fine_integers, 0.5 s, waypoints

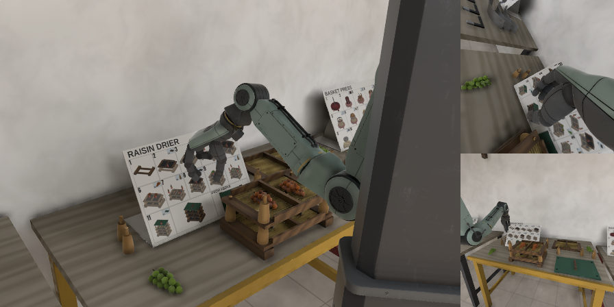R 376 424 247, 9 -3 -100, 15 99 -1, 38, tips 20 27 149, 31 85 150, 9 85 149, -13 48 80. Base. Camera -660 245 782, 91 10 -41, 11 -99 1
37552,42360,24656,2362,30409,-277,3809,1963,2749,14909,3072,8457,15017,855,8480,14949,-1335,4803,7970,0,0,0

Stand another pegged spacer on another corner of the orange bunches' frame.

38153,61461,22757,2216,29395,-178,3848,1975,2756,14910,3074,8543,15020,853,8487,14946,-1334,4802,7981,17,-1,5
